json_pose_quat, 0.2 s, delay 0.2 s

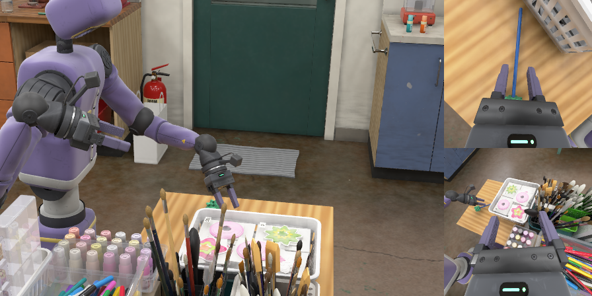R 274 -300 405, 82 40 -42, 44 -90 0, 68. L 435 101 63, 46 -46 -76, -71 -70 0, 31. Camera 645 -1399 871, -14 91 -39, 99 16 2
{"right": {"position": [0.274, -0.300, 0.405], "rotation": [0.120, -0.819, -0.190, -0.527], "gripper": 0.068}, "left": {"position": [0.435, 0.101, 0.063], "rotation": [0.134, 0.865, -0.363, 0.320], "gripper": 0.031}}

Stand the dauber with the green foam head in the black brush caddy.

{"right": {"position": [0.275, -0.301, 0.405], "rotation": [0.120, -0.819, -0.191, -0.527]}, "left": {"position": [0.456, 0.082, 0.027], "rotation": [0.134, 0.865, -0.363, 0.319]}}
